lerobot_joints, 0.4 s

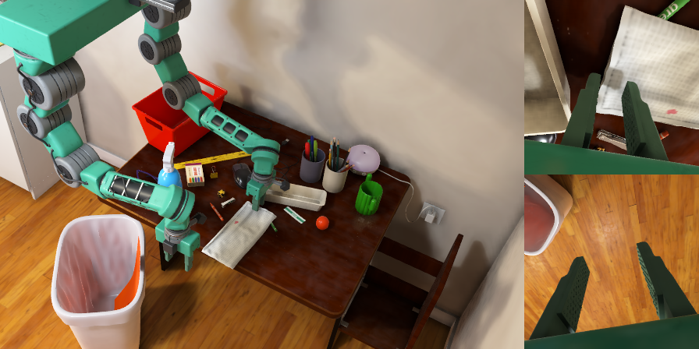R joints 6 -26 50 86 124 142 29, 394 -278 896, 0 -1 -100, 100 0 0, 54. L joints -13 -14 38 68 147 111 -25, 427 127 765, -1 -6 -100, -2 -100 6, 25. Torso joints 421. Base. Camera 966 -1025 2184, -30 64 -70, 87 49 7
{"right_j1.pos": 5.7, "right_j2.pos": -26.0, "right_j3.pos": 49.9, "right_j4.pos": 85.9, "right_j5.pos": 124.1, "right_j6.pos": 141.8, "right_j7.pos": 28.7, "right_grip.pos": 52, "left_j1.pos": -12.5, "left_j2.pos": -13.9, "left_j3.pos": 37.8, "left_j4.pos": 67.7, "left_j5.pos": 147.2, "left_j6.pos": 111.2, "left_j7.pos": -24.8, "left_grip.pos": 24, "t1.pos": 421.2, "forward.pos": 0.0, "left.pos": 0.0, "turn_left.pos": 0.0}

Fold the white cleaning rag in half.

{"right_j1.pos": 5.8, "right_j2.pos": -26.0, "right_j3.pos": 50.0, "right_j4.pos": 85.8, "right_j5.pos": 124.1, "right_j6.pos": 141.8, "right_j7.pos": 28.6, "right_grip.pos": 52, "left_j1.pos": -12.6, "left_j2.pos": -12.2, "left_j3.pos": 35.5, "left_j4.pos": 65.7, "left_j5.pos": 149.0, "left_j6.pos": 107.6, "left_j7.pos": -23.1, "left_grip.pos": 0, "t1.pos": 421.1, "forward.pos": -0.1, "left.pos": 0.0, "turn_left.pos": 0.0}
